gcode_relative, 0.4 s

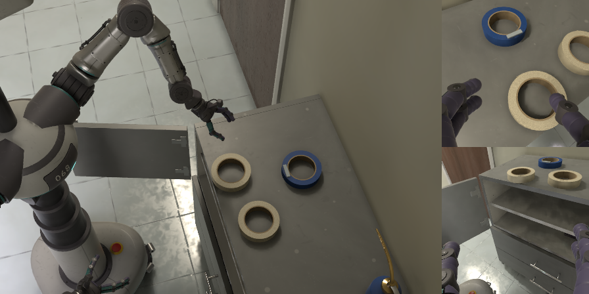R 304 -119 921, 16 93 -32, 99 -17 2, 83, tips 0 -50 96, 8 49 97, -8 49 97. L 362 353 957, 72 10 -68, 14 -99 0, 52, tips 0 32 96, 8 -31 97, -8 -31 97. Camera 775 -437 2358, -24 45 -86, 88 48 0

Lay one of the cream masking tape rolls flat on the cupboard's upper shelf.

T1 G91 G1 X0.0 Y0.1 Z-34.0
T2 G91 G1 X-0.7 Y0.3 Z-33.5 A0.0 B0.0 C0.0 S52.3
